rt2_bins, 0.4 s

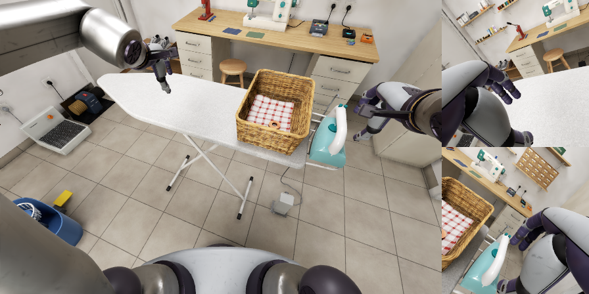R 350 -336 1131, 26 -10 -96, 88 -38 28, 60, tips 16 13 136, 26 89 138, 6 89 138, -15 90 133. L 555 165 1115, 24 -10 -96, -96 -15 -23, 56, tips 17 -15 137, 26 -88 138, 5 -88 138, -15 -88 134. Camera 44 0 1436, 61 0 -79, -1 -100 0

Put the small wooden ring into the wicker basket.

0 128 128 128 128 128 128 111 128 128 128 128 128 128 128 128 128 128 128 128 131 163 127 126 125 143 119 128 128 128 128 128 128 128 128 128 128 128 128
